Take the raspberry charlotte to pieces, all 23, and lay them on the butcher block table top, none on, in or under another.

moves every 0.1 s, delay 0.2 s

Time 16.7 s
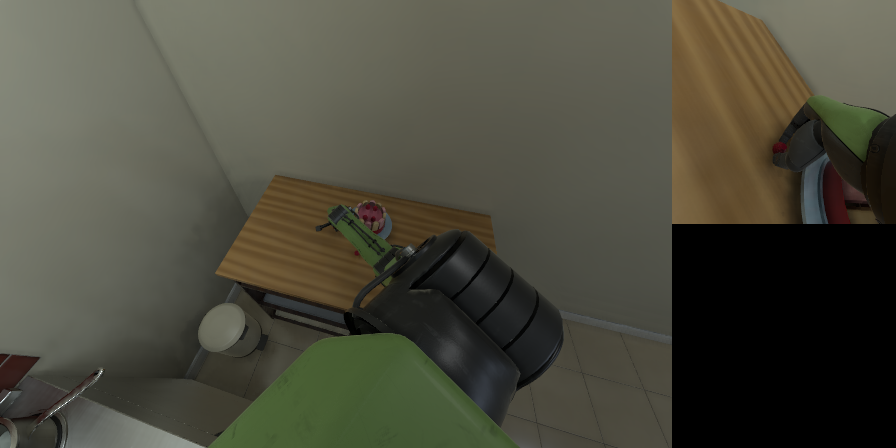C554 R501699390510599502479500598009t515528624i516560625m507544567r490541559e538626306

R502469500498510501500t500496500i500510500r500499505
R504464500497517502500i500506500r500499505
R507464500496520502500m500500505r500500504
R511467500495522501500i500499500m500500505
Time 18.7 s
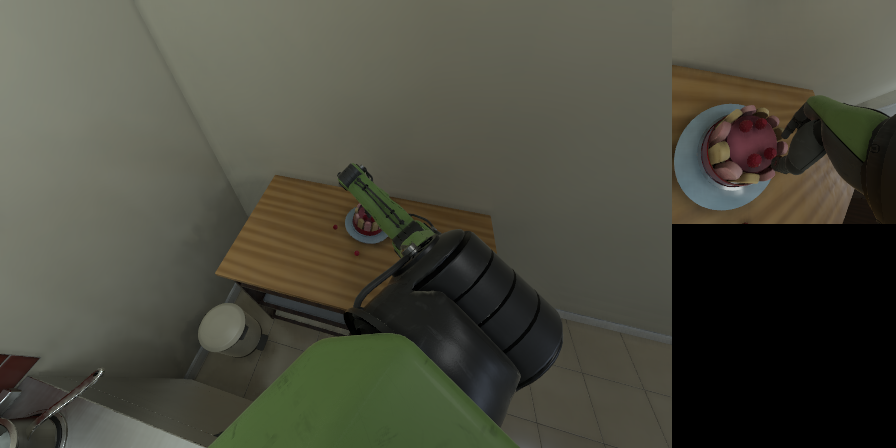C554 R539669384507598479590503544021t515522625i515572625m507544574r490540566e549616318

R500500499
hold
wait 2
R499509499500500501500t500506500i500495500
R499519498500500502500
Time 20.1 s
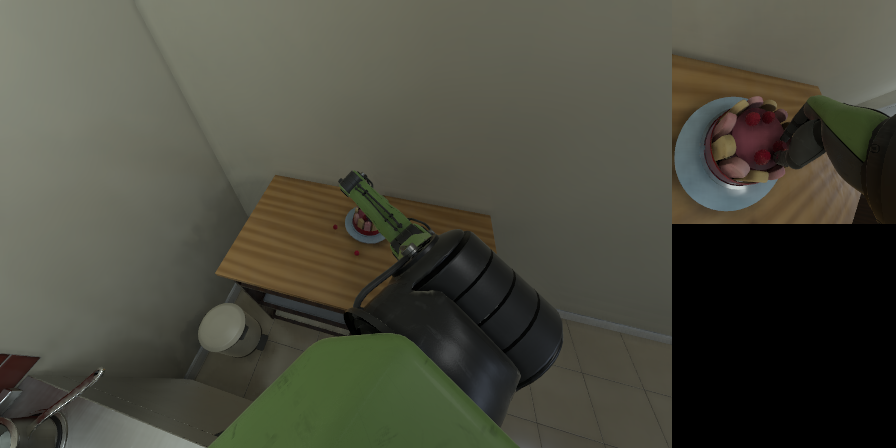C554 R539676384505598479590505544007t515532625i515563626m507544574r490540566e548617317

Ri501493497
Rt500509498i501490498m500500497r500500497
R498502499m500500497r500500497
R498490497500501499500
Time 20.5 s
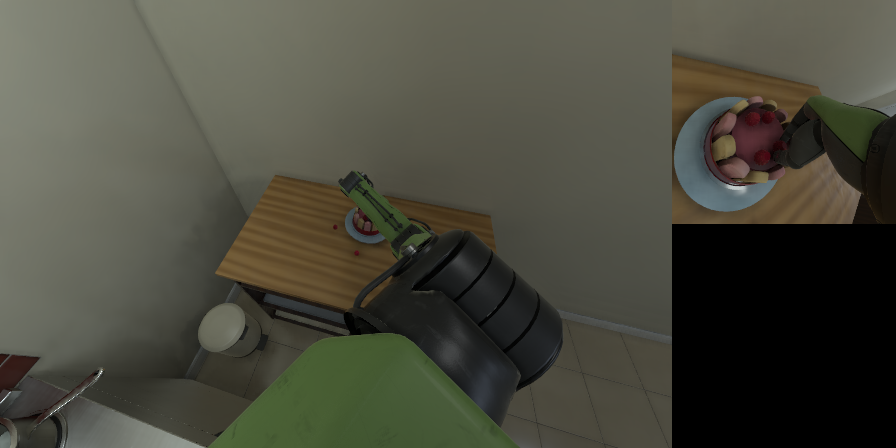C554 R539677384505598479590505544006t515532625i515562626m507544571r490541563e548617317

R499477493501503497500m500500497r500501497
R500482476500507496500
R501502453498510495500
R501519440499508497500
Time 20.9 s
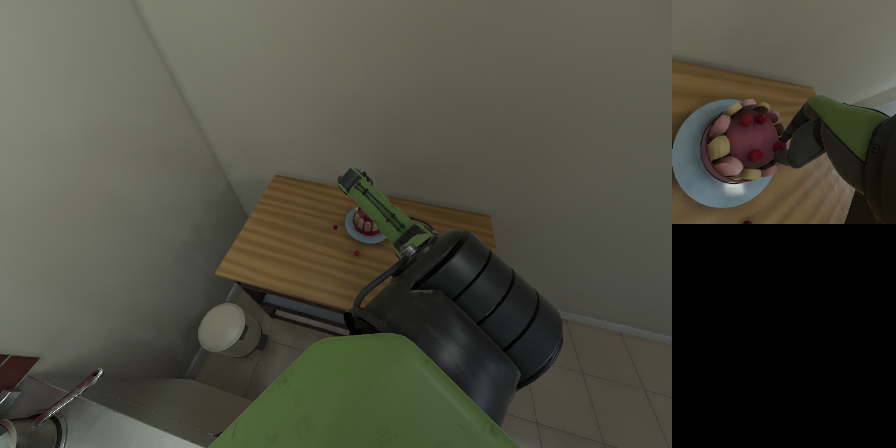C554 R539671381507598481591502542006t515532625i515562627m507544568r490541560e550617316

R501524440502504499500
R502530443502507501500
R502535449500512500500t501509498m500500499
R500539463498514500500
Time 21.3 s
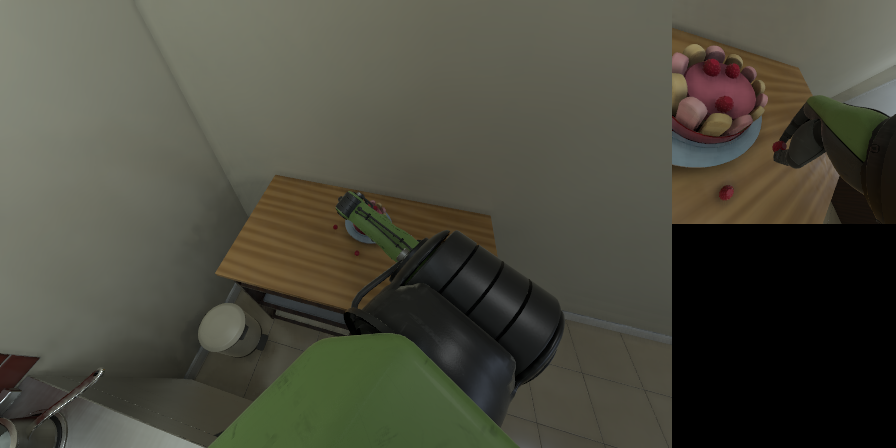C554 R540678358508598481595498532006t515532625i515562627m507544568r490541559e557622303

R499540477499513500500
R499535489500510501500
R499526496501506501500
R500514499501503501500
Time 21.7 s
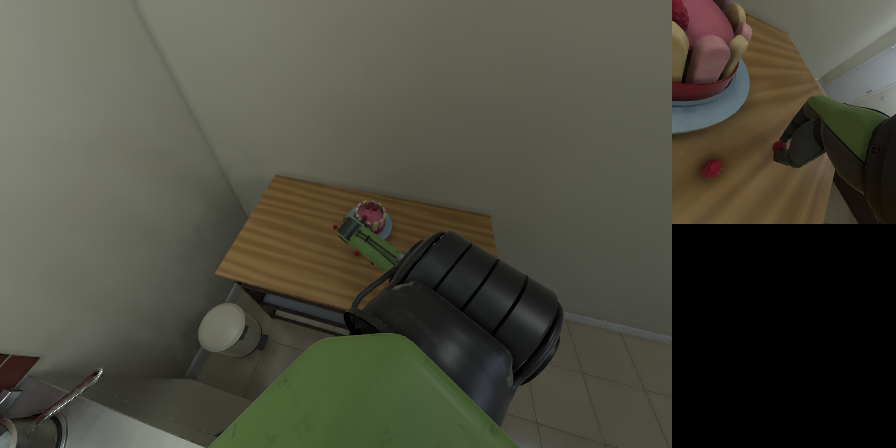C554 R540694344504598479599499514006t515532625i515562627m507544567r490541559e556627293

R500506499
hold
hold
Rt501505499i501494499
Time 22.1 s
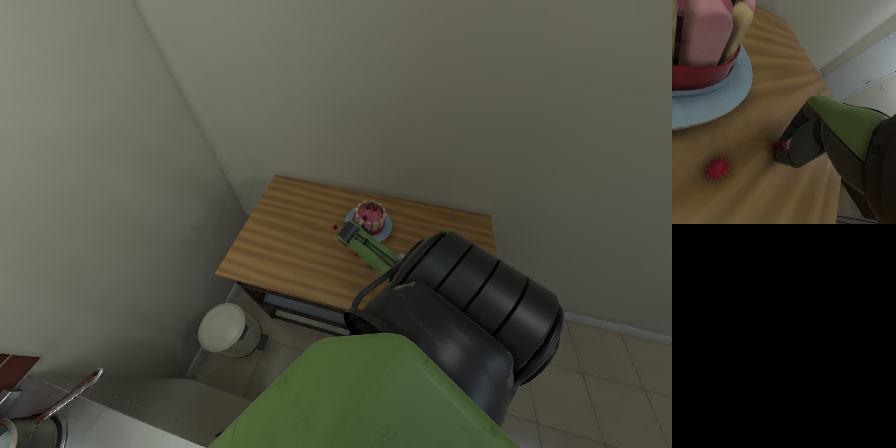C554 R540699344502598480600500510005t515532625i515562627m507544567r490542559e553629293

R500503500t500501500i500499500
Rt500499500i500501500
R500500500t500498500i500503500
R500490500500499499500t500497500i499504500
R500477501502497499500t500495499i499507499m500500501r500500501
R499462508505493500500t501490499i500510499m500499503r500499504
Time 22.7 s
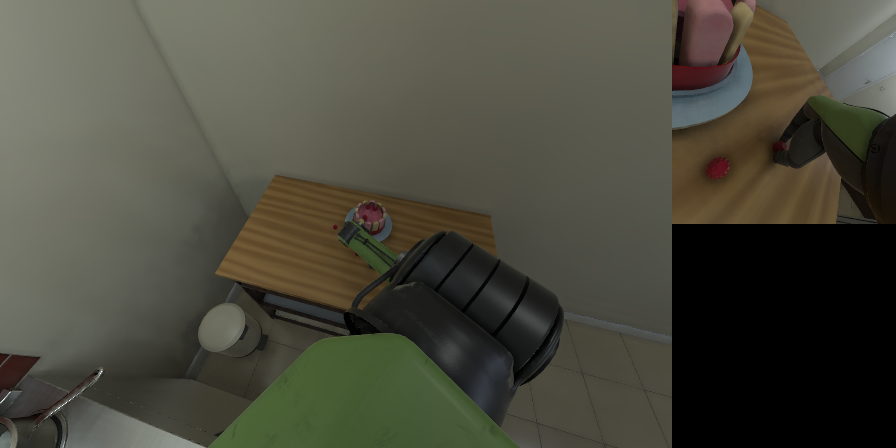C554 R540699344502598480600500510008t514530625i515563627m507544567r490541559e553629293

R498453518508490500500t500493499i500507499m500498504r500499505
R497456534509491500500t500496500m499499504r500499505
R496465548509494501500m499501504
R495474559510495502500i500499500
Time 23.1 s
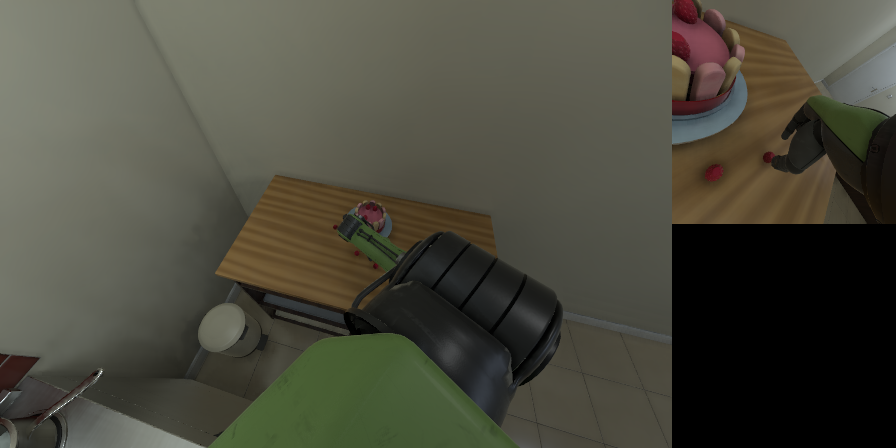C554 R539685347504599487598499518020t515522624i515572626m507543569r490541563e559626293

R496480562511495504500m500501502r500500501
R496482562513493505500
R497483559514491506500m500500501
R497491552512492506500
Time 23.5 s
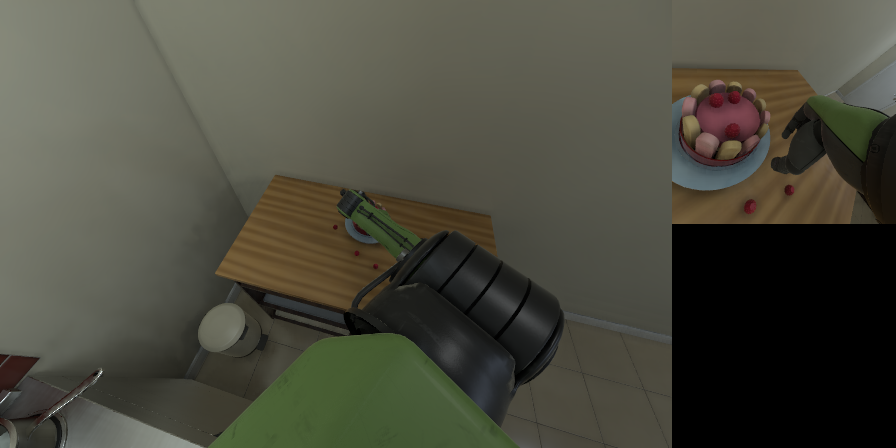C554 R538673370502600501596498526022t515521625i515572626m506544573r490540566e559621305

R498499544509494506500
R499502526
R500501509503499501500
hold
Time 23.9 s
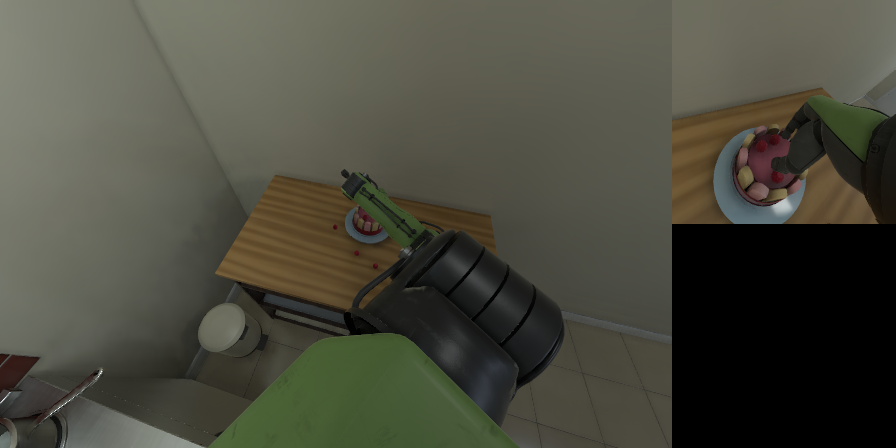C554 R536669393492598517593501536021t515521625i515572626m506543574r490540566e556616313

hold
R500499499500500500500
hold
R499506503500500501500t500506500i500494500
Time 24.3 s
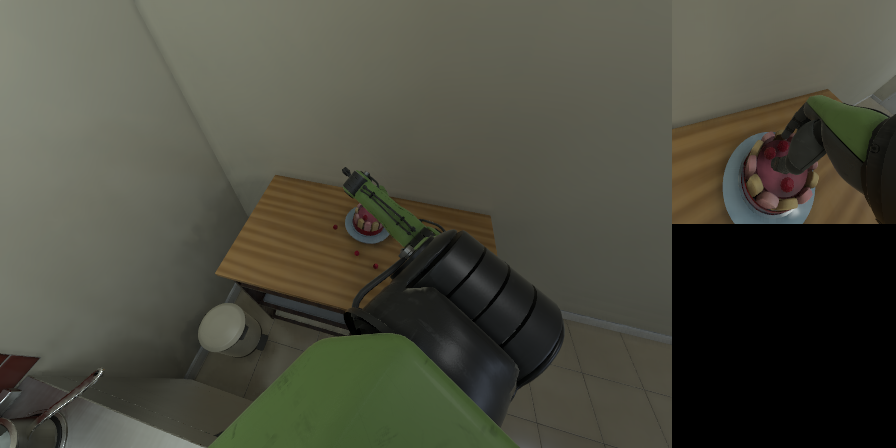C554 R536669396491598519593501537021t515521625i515572626m506543574r490540566e556616314

R499516506499499502500
R499520506499499503500t500506500i500493500
R499517503t500506500i500493500
R499510501500500501500t500505500i500493500
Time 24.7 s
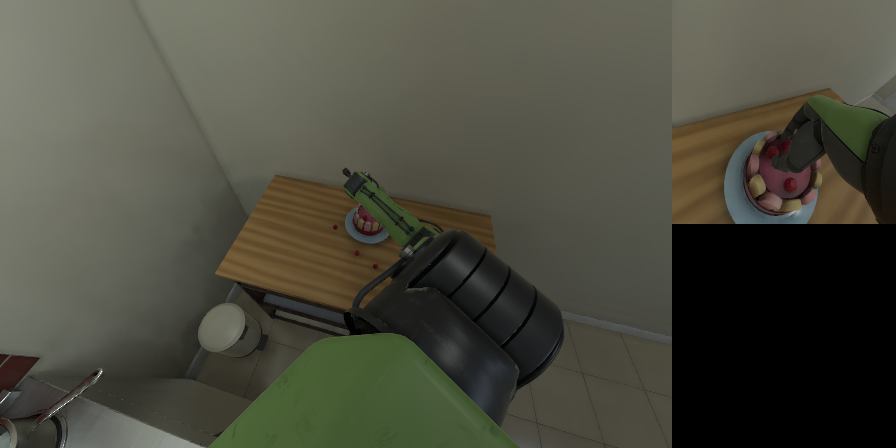C554 R536672397490598518593503538015t515526625i515568626m506543574r490540566e554616314

R500504500t500505500i501493500
R500503500500500500500t500505500i501493500
Rt501504498i501494498r500500499
R499503500t501507497i501493497m500500497r500500497
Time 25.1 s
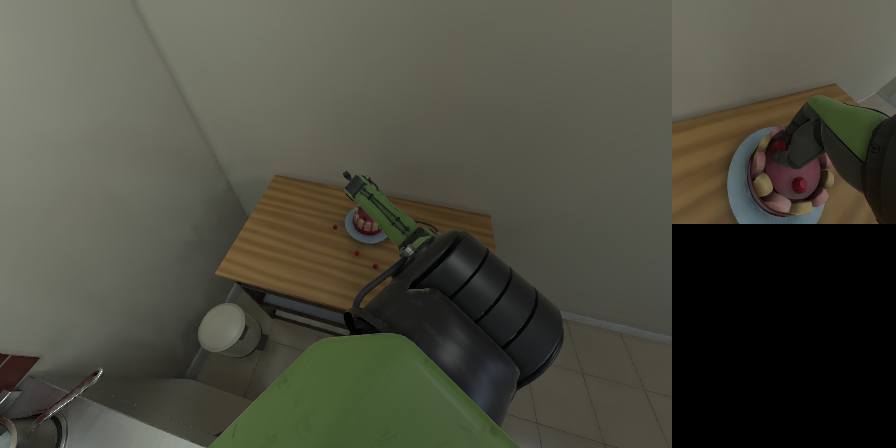C554 R535677398487598518592505538007t515531625i515562626m506543574r490540566e552617315

Ri501494497
Rm500500497r500500497
R499493497500502499500t500506499m500500497r500500497
R499476495501505498500
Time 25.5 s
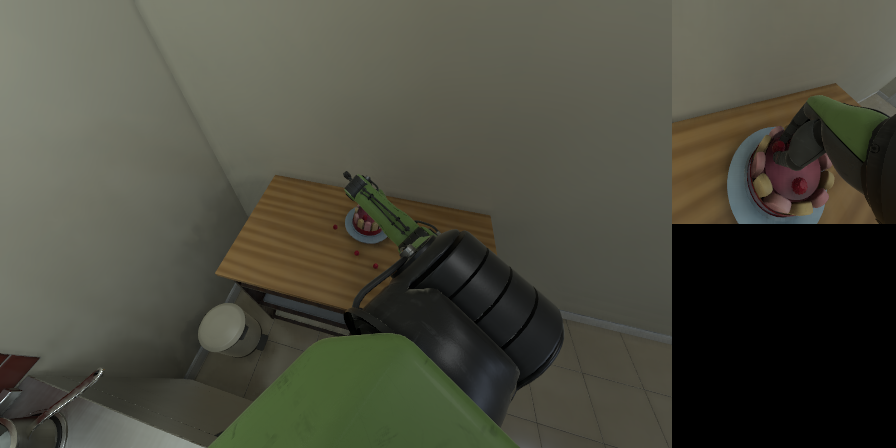C554 R535677398487598518592505538006t515531624i516560625m506544572r490540564e552617315

R500469485502511498500t500505499i500495499m500500497r500501498
R501479468500518498500i501496499
R501496451497524498500i501495499
R501510441495528498500t501506498i501494498m500500499
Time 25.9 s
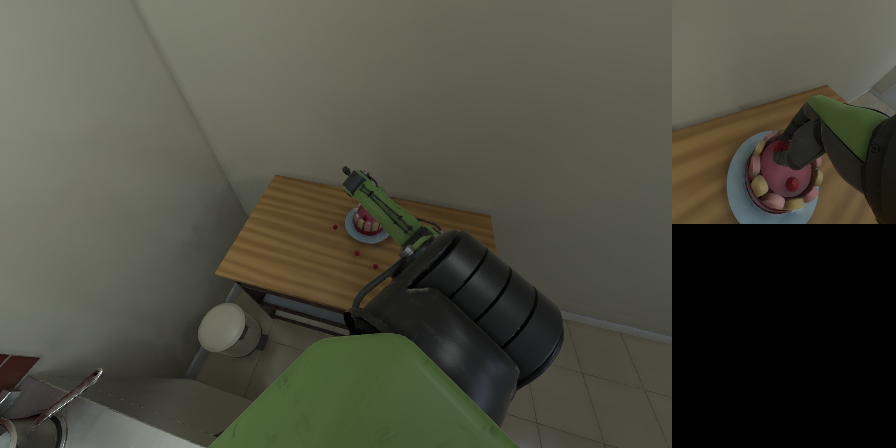C554 R535669395491598520595503531006t515531624i516560625m506544569r490540561e555616314

R501521438497527498500m500500499r500500499
R502529439500523500500t501506499
R502535447501523500500m500500499
R502540460499525498500
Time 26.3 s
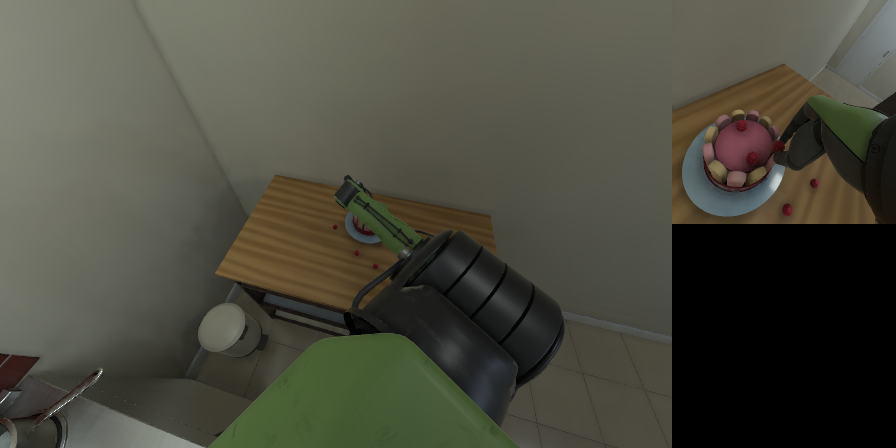C554 R536671373500598518600501495006t515531624i516560625m506544567r490541560e555621307

R499542475498525497500
R497539488499521498500i501495499
R497533495500515499500
R499527498502510500500r500501500
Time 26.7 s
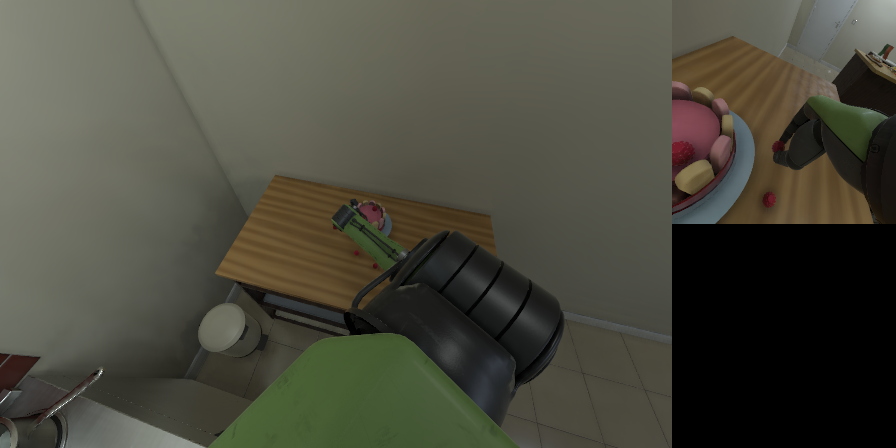C554 R537687356508598517592500461006t515531625i516560625m506544567r490541559e550627299

R500519499502505501500i501494498
hold
Rt500505498i500494498
R500501500500500500500t501504499i500495499
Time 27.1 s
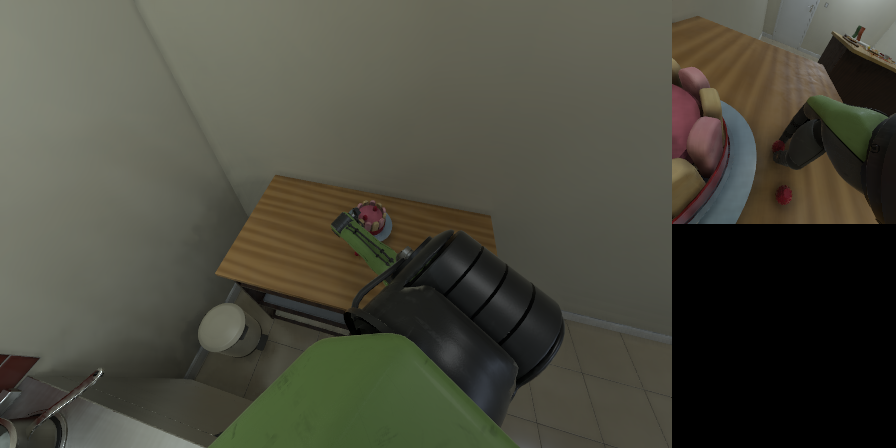C554 R537699354511598517585500447006t515532624i516561626m506544567r490542559e543628300

R500501500m500500501r500499501
Rt500502500i500498500
Rt500501500i501500500m500501500r500501500
Rt500499500i500502500m500500499r500501499
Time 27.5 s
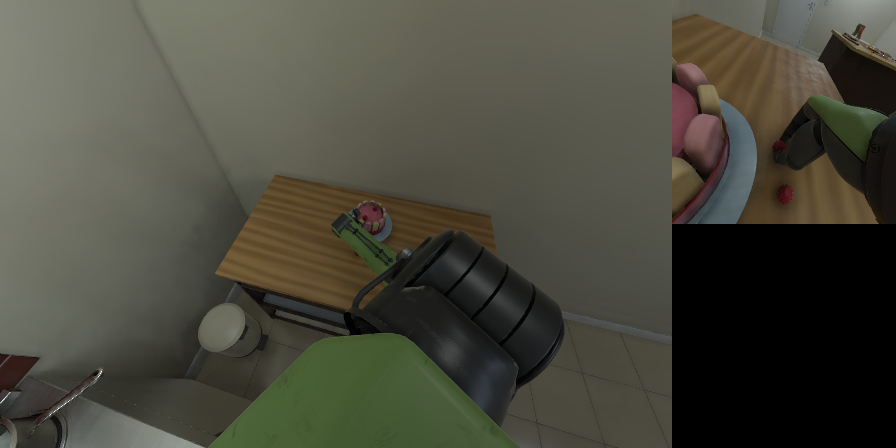C554 R537699355511598518584500446006t515531624i515560626m506544567r490542559e543628300

Rt500497500i500503500
R500495500t500496500i500504500
R500486500500499499500t500491500i500510500m500500502r500499502
R500475502502497499500m500498504r500498504
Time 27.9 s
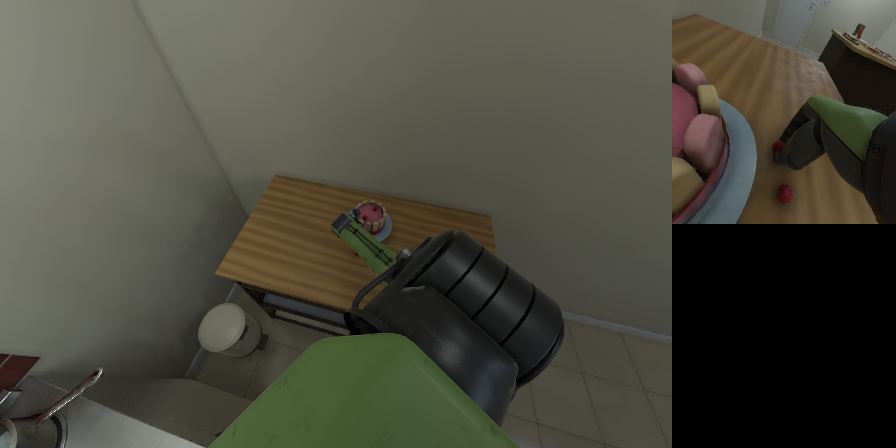C554 R537699355511598518584500446008t515530624i516562626m506544566r490542559e543628300

R500468504504494500500i499506500r500499505
R498463511507491501500m500500505r500499504
R495461521509490503500m500501504r500500503
R491464534508492503500m500500502
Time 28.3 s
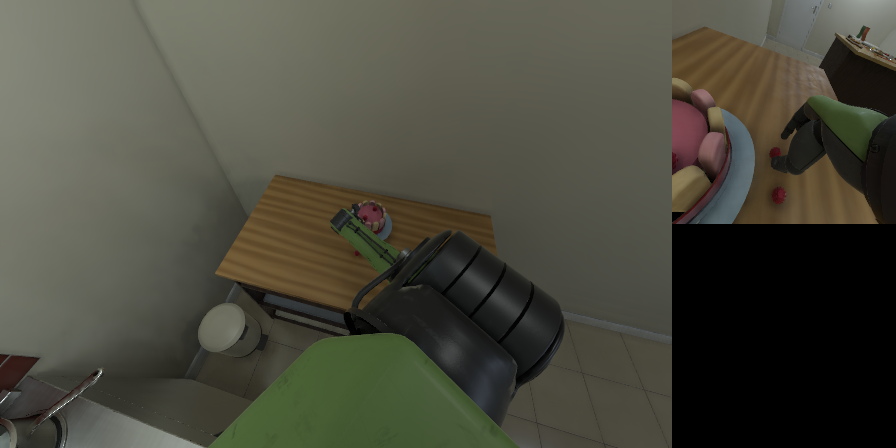C554 R537690355511597521587501450020t515522624i516571626m506542570r490541563e547628299

R488469545505497502500m500500502
R487475548503501502500
R488481544501503502500
R492487530501502502500
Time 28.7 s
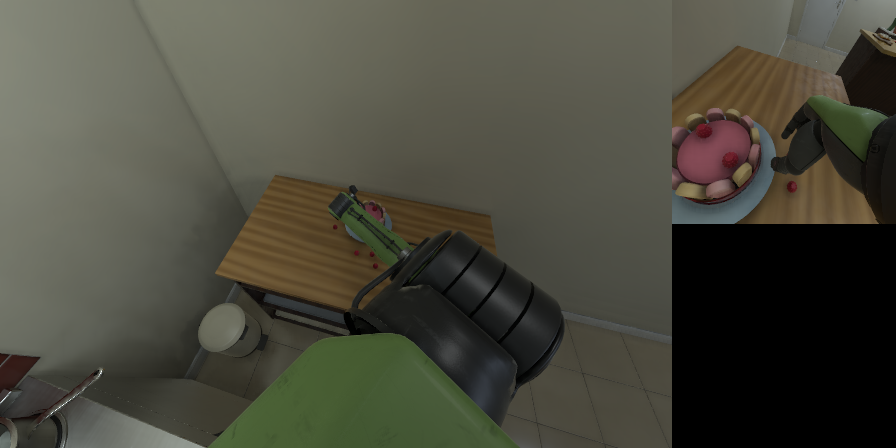C554 R533675369504595532591509460021t515521624i515572626m507543573r490541565e549624305

R497493513501501501500
hold
hold
hold
